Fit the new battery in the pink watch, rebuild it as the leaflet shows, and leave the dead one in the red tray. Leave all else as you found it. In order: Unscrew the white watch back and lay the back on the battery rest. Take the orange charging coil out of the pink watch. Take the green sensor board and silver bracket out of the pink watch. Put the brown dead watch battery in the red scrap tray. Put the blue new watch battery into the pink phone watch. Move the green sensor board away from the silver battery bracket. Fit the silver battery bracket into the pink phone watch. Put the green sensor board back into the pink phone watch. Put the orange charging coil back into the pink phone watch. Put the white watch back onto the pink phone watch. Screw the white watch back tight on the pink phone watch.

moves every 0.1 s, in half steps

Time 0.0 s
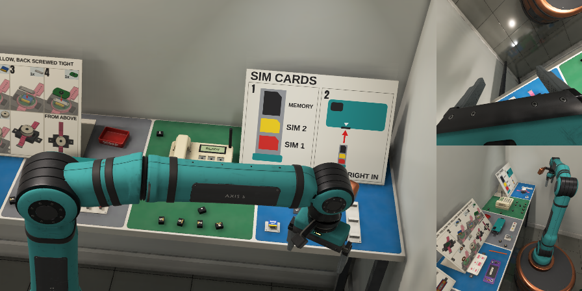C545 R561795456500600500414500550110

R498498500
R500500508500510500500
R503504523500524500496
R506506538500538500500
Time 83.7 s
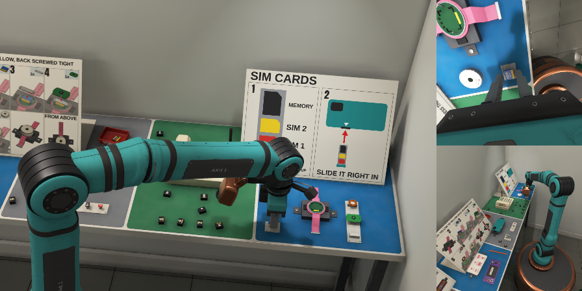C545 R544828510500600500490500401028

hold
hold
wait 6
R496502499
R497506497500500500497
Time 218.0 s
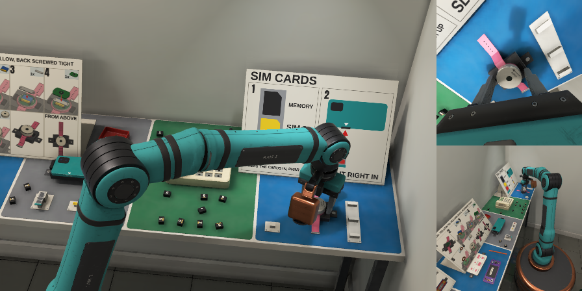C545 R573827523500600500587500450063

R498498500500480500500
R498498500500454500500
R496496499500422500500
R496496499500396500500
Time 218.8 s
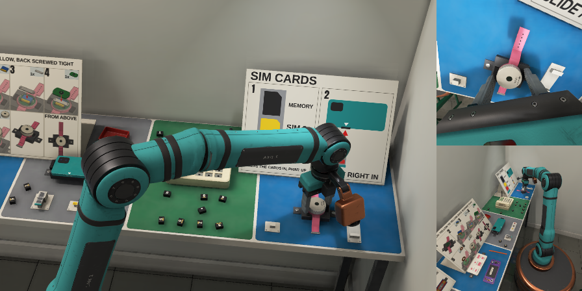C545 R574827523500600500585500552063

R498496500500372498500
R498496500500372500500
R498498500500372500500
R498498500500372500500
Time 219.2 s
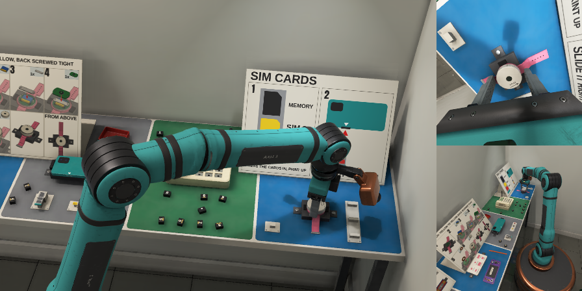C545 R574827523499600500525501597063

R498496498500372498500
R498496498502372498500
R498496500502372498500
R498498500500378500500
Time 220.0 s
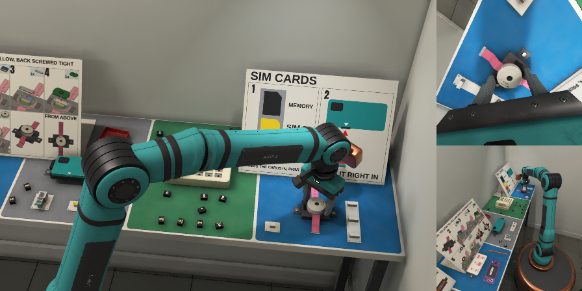C545 R574827523500600500428500570063

R496498499500500500500
hold
R496498499500476500500
R498496500500436500500
R498496500500400500500
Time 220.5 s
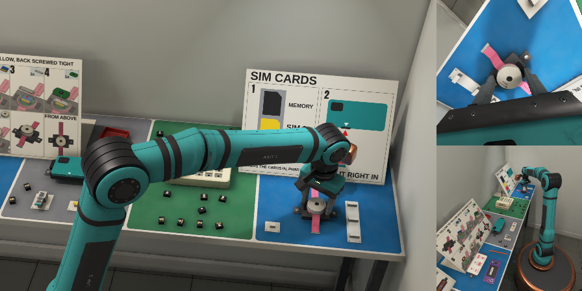C545 R574827523500600500415500553063

R498496500500380500500
R498498500500372500500
R498498500500370500500
R498498500500372500500
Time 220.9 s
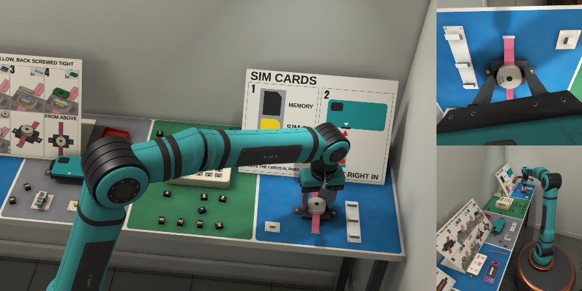C545 R574827524500600500401500489063

R498496500500372500500
R498496500500372500500
R498496500500372502500
R498498500500372502500
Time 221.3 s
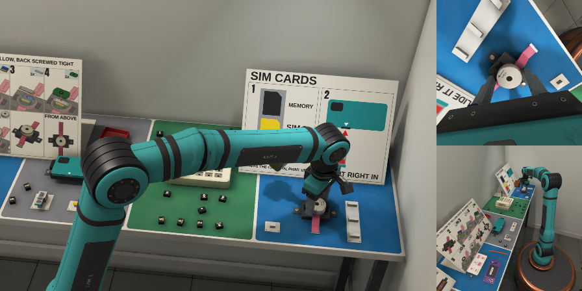C545 R574827524500600500444500417063

R498498500500372500500
R498496500500382500500
R497496497500404500500
R496496499498434500500
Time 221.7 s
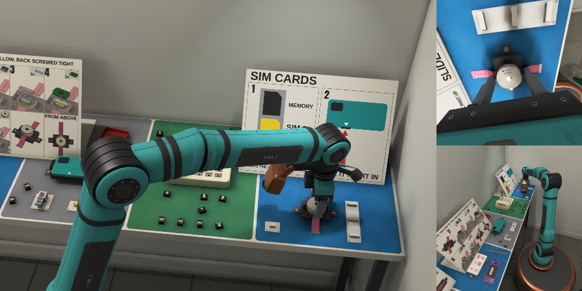C545 R574827524500600501507501400063

R498498500498464500500
hold
hold
hold
hold
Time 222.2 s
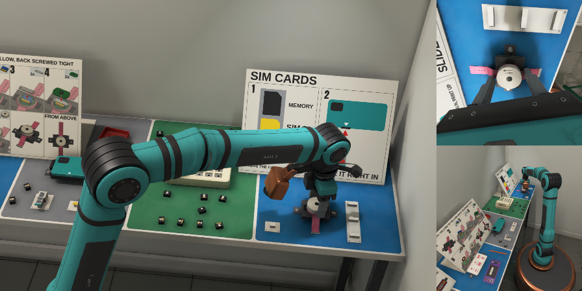C545 R574827524500600500517500402063

R498496500500500500493
hold
R498496500500500500493
hold
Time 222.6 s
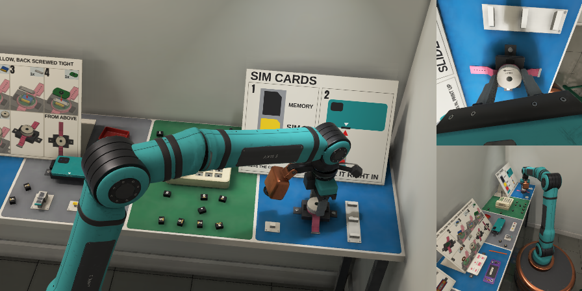C545 R574827524500600500518500402050

R496496499500502500493
hold
hold
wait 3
R496498499500510500500
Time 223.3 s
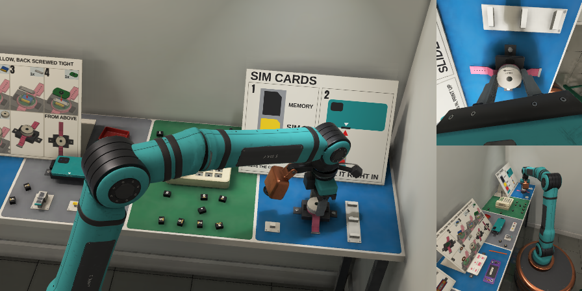C545 R574827524500600500517500401049

R498500500500524500500
R496500499500542500500
R496498499500558500500
R496498499500584500500
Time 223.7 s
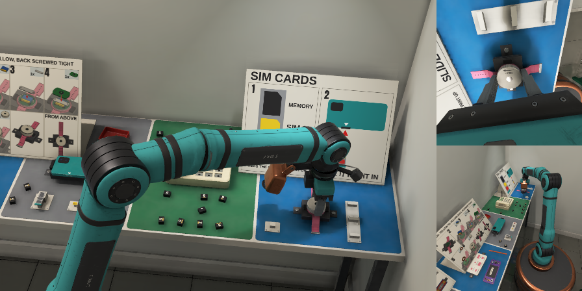C545 R574827524500600500496500400049

R496498499500608500500
R496498499500624498500
R496498499500630498500
R496498499500630498500
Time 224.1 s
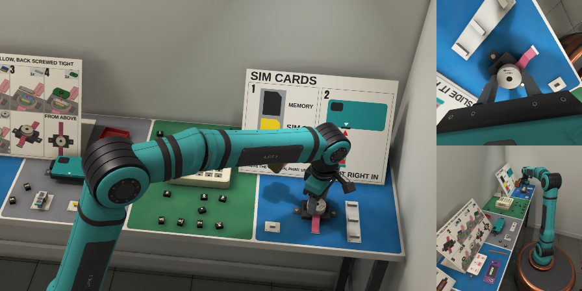C545 R574827524500600500442500419049

R496498499500630498500
R498498500500630498500
R498498500500632498500
R498498500500632498500
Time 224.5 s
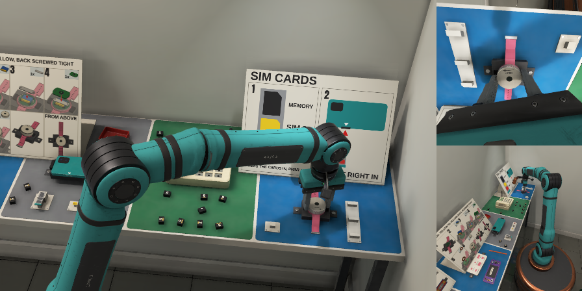C545 R574827524500600500400500493049

R498498500500632498500
R498498500500630498500
R498498500500630498500
R498498500500630498500
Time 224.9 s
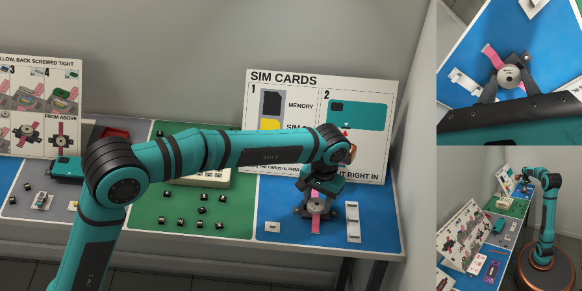C545 R574827523500600500418500558049

R500498500500622500500
R500498500498586500500
R500498500498546500500
hold
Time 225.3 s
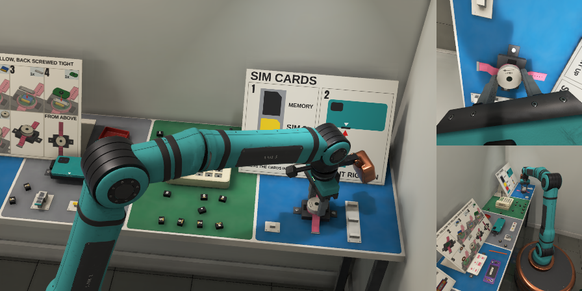C545 R574827523500600500469500595049

hold
hold
hold
R500498500498542500500
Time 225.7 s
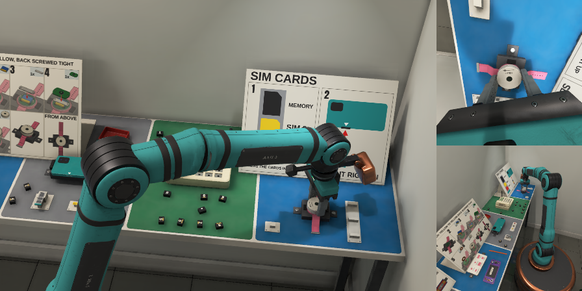C545 R574827523500600500474499597049

R500498500498586500500
R500498500498618500500
R500498498498622500500
R500498498498608500500
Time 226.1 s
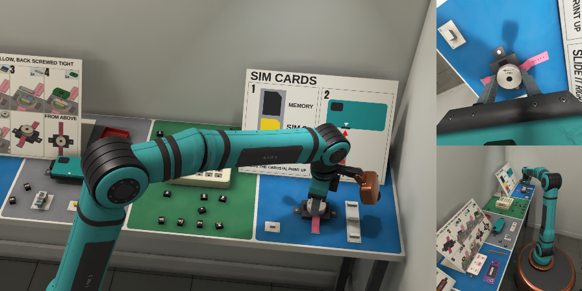C545 R574827523500600501539499592049

R500498498498586500500
R500498498498566500500
R498498498498554500500
R498498498498546500500
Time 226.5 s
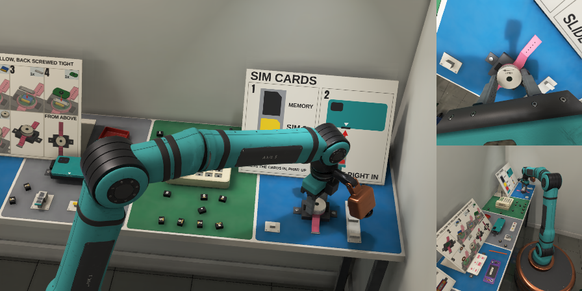C545 R574827523500600501572499569049

R498498498498542500500
R498498498500540500500
R498498498500540500500
R498498498498540500500
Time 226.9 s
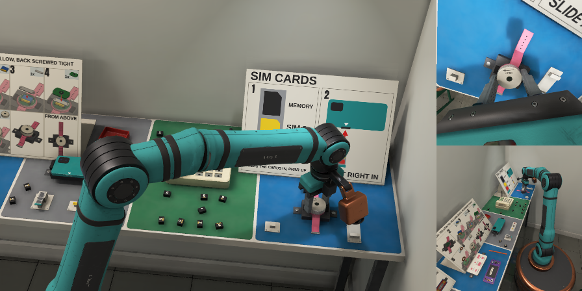C545 R574827523500600501587499550049

R498498498498538502500
R498498498500536502500
R498498498500532500500
R498498498500524500500
